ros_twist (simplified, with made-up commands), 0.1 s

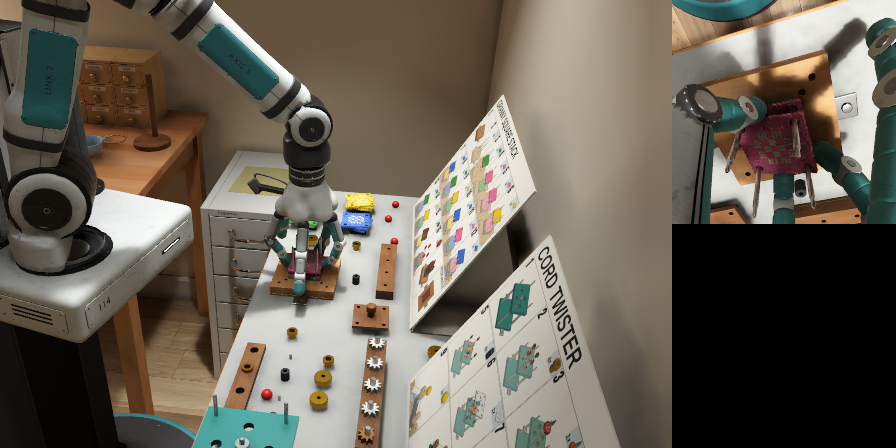R 388 213 44, 0 0 -100, 83 55 0, 52, tips 0 -35 146, 89 -29 145, 19 24 146, -21 29 147, -96 -31 142. Base. Camera 748 -686 658, -28 82 -49, 94 34 3

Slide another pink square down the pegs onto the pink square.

twist: {linear: {x: 0.000, y: 0.000, z: -0.020}, angular: {x: 0.00, y: 0.00, z: 0.00}}
gripper: {position: 0.036}
thumb: {thumb_x: 0.000, thumb_y: 0.000, thumb_z: 0.000}
index: {index_x: 0.000, index_y: 0.000, index_z: 0.000}
middle: {middle_x: 0.000, middle_y: 0.000, middle_z: 0.000}
ring: {ring_x: 0.000, ring_y: 0.000, ring_z: 0.000}
little: {little_x: 0.000, little_y: 0.000, little_z: 0.000}
cmd_vel: {linear: {x: 0.000, y: 0.000}, angular: {z: 0.00}}
